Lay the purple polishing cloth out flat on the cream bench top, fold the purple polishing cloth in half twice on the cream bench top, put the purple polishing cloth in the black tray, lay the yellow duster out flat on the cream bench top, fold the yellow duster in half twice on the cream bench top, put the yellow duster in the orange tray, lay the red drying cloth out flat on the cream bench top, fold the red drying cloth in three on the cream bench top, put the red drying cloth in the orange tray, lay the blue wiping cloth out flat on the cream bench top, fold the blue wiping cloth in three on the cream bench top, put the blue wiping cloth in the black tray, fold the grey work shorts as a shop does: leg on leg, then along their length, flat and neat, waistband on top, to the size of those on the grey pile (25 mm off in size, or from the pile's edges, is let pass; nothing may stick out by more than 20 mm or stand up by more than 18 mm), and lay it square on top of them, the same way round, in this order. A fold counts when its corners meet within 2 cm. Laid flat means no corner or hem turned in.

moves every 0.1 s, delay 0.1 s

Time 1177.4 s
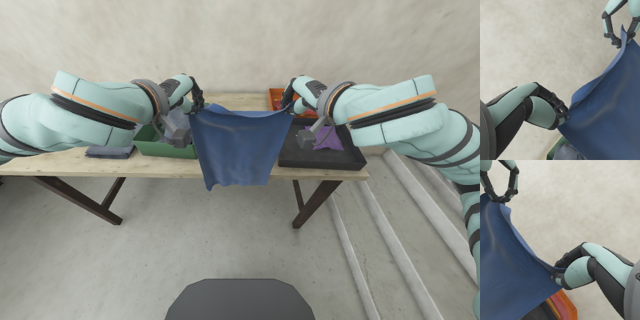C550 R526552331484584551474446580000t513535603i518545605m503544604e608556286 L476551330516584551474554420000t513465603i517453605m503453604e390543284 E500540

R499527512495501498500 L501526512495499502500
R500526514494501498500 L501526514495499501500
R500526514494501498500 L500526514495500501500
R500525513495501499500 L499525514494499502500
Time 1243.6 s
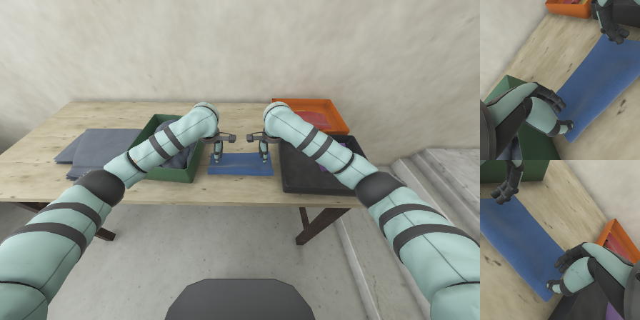C550 R522612347502595468495532595025t513521605i518558605m504558605e579580294 L480612347499595469495469405025t513479604i518442605m503442605e421579294 E500540

hold
hold
hold
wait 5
R501503499503500500500t500506500i500496500m500495500 L499503499503500500500t500496500i500506500m500505500
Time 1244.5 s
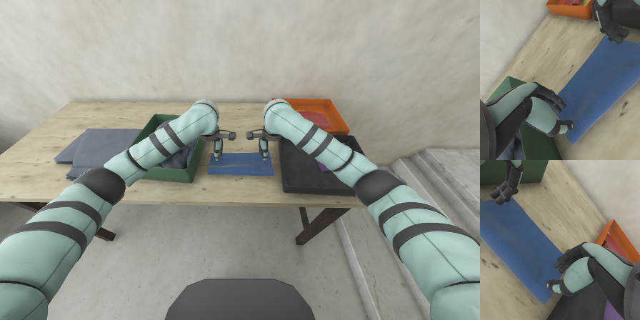C550 R522611348502595468495532595025t513521605i518558605m504558605e579580294 L480611348499595469495469405025t513479604i518442605m503442605e421579294 E500540

R502506499507499500500 L498506500507501501500
R502509498510499501500t500506500i500496500m500495500 L498509501510501501500t500496500i500506500m500505500
R503511498512500501500i500496500m500496500 L497511501512501501500t500496500m500504500
R503513499513500501500t500504499i500498500m500499500 L497512501514501501500
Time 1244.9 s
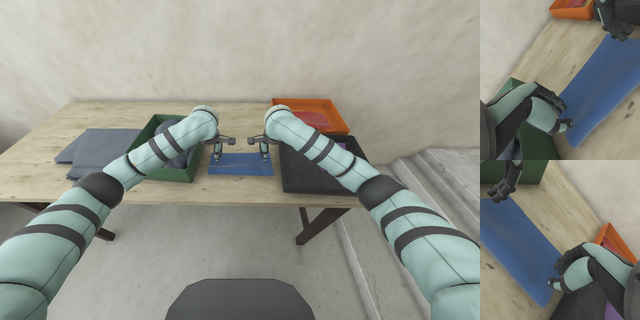C550 R522613348502597477494523597015t513526605i518554605m504554605e581583292 L479613349497597478494478403016t513476604i518448606m503447605e419581292 E500540

R503513499513499501500t500501500m500499500 L498513501514501501500i500503499m500502499
R503512499512499501500i500498500m500499500 L498512501512501502500i500500499m500501500
R502511500510499500500t500499500 L498511500510501501500t500499500i500499500
R501510500506499500500i500499500 L498510499
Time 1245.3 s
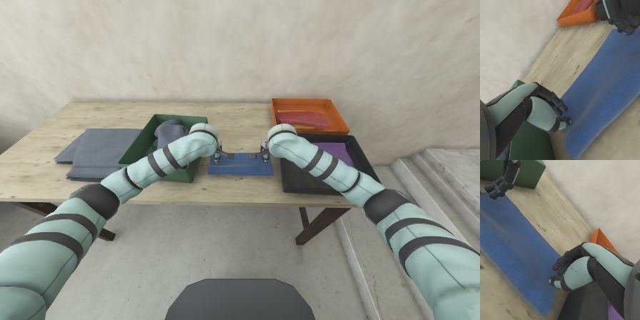C550 R524619349500600496493504600011t513528605i518552605m504552605e586589286 L478618351495600498493497400010t513473604i518451605m503449605e416587288 E500540

R501510499 L498509500502500500500
R501509499 L499509500
R501509499 L500508499
R501507499 L499507499
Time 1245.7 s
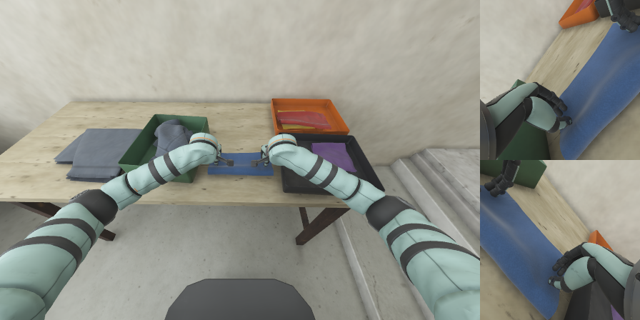C550 R524623350500600502492498600010t513528604i518551605m504551605e587591284 L477622351495600503493502400011t513472604i518449605m503450605e415589286 E500540

R500505499 L499505499
hold
L500501499
hold
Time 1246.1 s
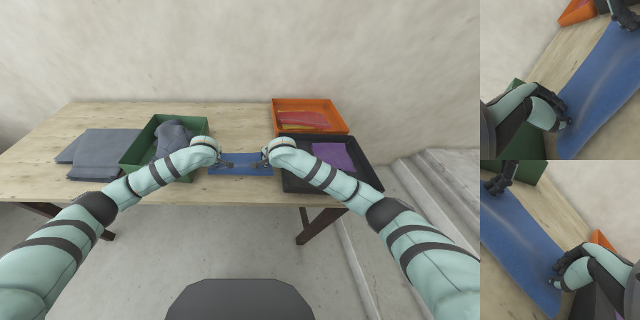C550 R524625349500600502492499600011t513528604i518551605m504551605e587592284 L477624351495600503493502400011t513472604i518449605m503450605e414590286 E500540

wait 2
R500501499 L500501499
R500502499 L500502499
hold
R500502499 L500502500
hold
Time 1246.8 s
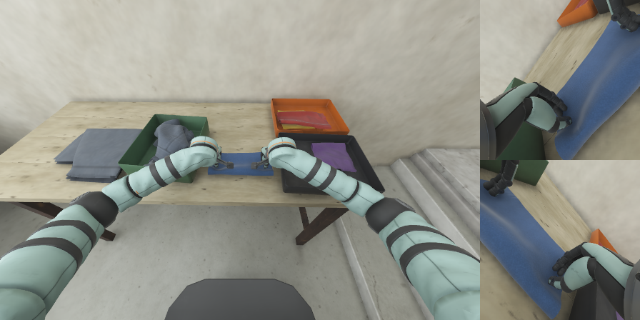C550 R524625349500600502492499600011t513528604i518551605m504551605e587592283 L477625351495600503493502400011t513472604i518449605m503450605e415590286 E500540

L500501499
R500501500
hold
R500501499
hold
